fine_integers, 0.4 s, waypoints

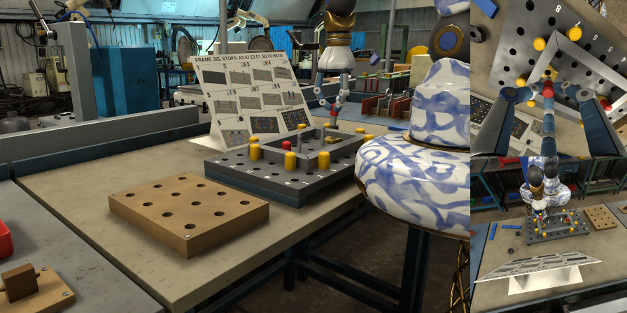R 188 -324 137, 0 1 -100, 70 71 1, 13, tips 0 -17 147, 13 8 147, -10 7 145. Base. Camera 432 638 298, 2 -96 -29, -100 -1 -2
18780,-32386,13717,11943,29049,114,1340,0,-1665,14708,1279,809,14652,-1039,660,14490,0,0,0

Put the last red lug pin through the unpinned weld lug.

18751,-32392,11518,11937,29049,53,43,100,737,13402,-1124,-1284,12652,673,-752,13299,0,-2,3
